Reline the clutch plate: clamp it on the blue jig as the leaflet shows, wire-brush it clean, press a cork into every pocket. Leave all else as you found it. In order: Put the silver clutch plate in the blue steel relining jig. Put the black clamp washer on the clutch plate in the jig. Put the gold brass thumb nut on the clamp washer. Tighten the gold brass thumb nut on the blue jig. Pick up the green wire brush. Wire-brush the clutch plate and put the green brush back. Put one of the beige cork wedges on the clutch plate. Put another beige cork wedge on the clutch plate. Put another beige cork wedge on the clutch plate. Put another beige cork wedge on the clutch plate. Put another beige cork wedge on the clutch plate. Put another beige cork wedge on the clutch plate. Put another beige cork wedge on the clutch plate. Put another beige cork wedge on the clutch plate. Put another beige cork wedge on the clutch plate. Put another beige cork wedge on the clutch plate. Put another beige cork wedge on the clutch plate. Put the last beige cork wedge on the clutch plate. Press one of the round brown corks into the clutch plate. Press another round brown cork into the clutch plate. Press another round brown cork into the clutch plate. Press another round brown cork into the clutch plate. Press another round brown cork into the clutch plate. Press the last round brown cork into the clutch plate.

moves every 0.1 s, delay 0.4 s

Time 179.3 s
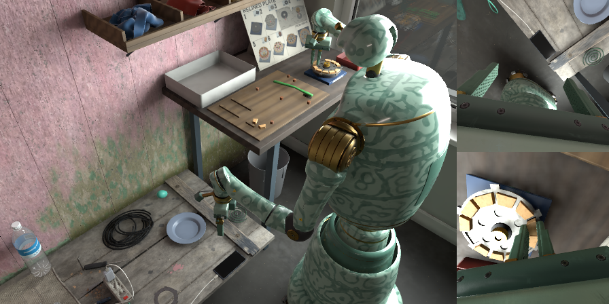C541 R599715659500600501404500528015e645677606 L492778472500600499515501599110e552733433

hold
hold
R501502500
R501501500
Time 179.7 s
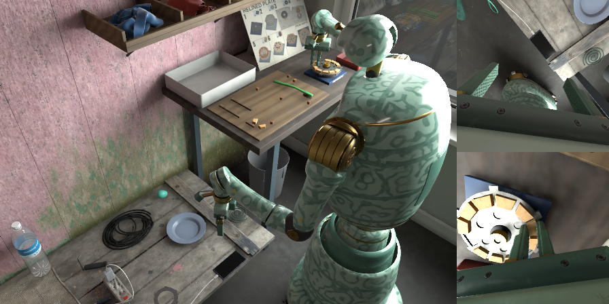C541 R599716659500600501404500528015e646677606 L493778472500600499515501599110e552733433

hold
hold
R501501500500500499514
R501501500500500499510
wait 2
R499494498
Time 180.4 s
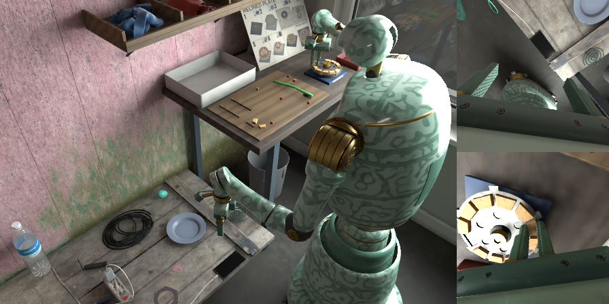C541 R599716659500600501404500528015e646677606 L492778472500600499515501599110e552733433

R498484497
R494478489500503500506
R485478475500506500500
R477485462500508500500
